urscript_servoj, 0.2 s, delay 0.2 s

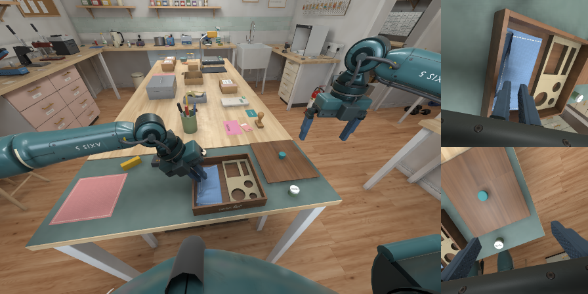R joints 115 70 -103 103 -80 99 -137, 425 -370 165, 0 -1 -100, -19 -98 1, 110. L joints 86 33 -92 108 -87 61 -107, 417 2 57, 1 -46 -89, -1 -89 46, 13. Torso joints 381. Base. Camera 112 -12 437, 75 -12 -66, -16 -99 0
servoj([2.0058, 1.2162, -1.7942, 1.7923, -1.3886, 1.7250, -2.3825]) # right
rq_move(0) # right
servoj([1.5075, 0.5752, -1.6041, 1.8904, -1.5239, 1.0647, -1.8660]) # left
rq_move(225) # left
set_torso([0.381])
set_base([0.000, 0.000, 0.0000])

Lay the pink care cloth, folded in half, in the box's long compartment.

servoj([2.0060, 1.2160, -1.7940, 1.7929, -1.3883, 1.7254, -2.3816]) # right
servoj([1.6497, 0.2533, -1.6901, 1.6950, -1.5077, 1.3736, -1.7210]) # left
rq_move(224) # left
